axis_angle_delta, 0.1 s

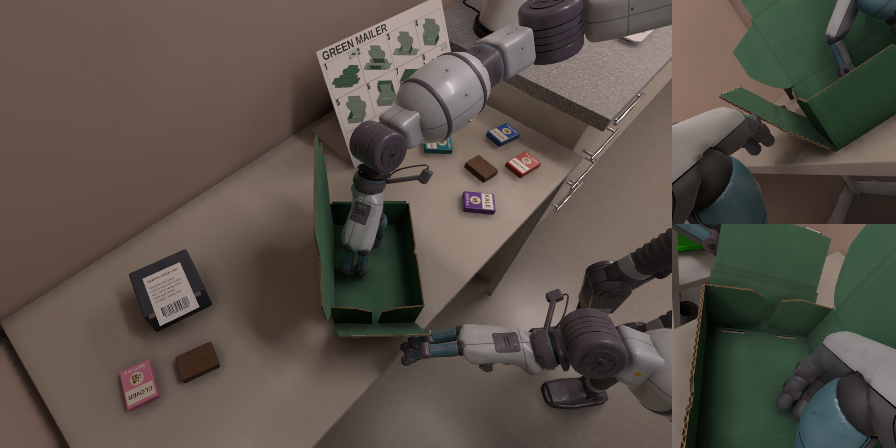R 797 25 829, -15 -9 -98, 49 86 -15, 47, tips 21 24 153, 30 91 155, 6 92 155. L 658 251 811, 42 0 -91, -91 0 -42, 119, tips 21 35 139, 29 -150 140, 6 -151 141. Base. Camera 870 528 1628, 0 -59 -81, -100 0 0

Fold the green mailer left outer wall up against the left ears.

right position: -0.3 -0.2 -1.0; rotation: -0.46 0.89 -0.01 1.4; gripper: 5.0; thumb: 0.0 0.0 0.0; index: 0.0 0.0 0.0; middle: 0.0 0.6 0.3
left position: 0.3 0.0 1.7; rotation: 0.00 0.78 -0.62 3.2; thumb: 0.0 -0.9 0.6; index: 0.1 1.1 0.8; middle: 0.0 1.1 0.8
base: 0.0 0.0 0.0
